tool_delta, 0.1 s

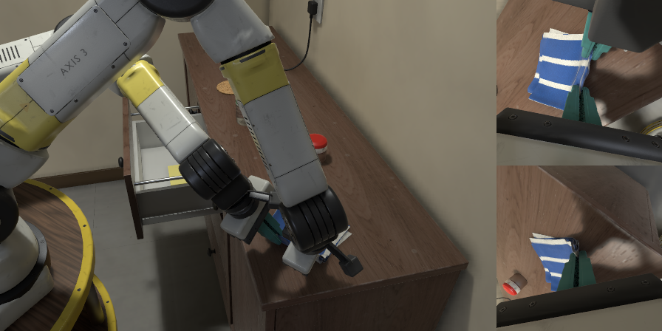R 115 636 574, 10 85 52, -50 49 -71, 4. L 55 637 620, 44 85 28, -50 50 -71, 5. Camera 884, 0 60 80, 100 0 0

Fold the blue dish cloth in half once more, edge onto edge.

R500499499500501500508 L500500500501501500501
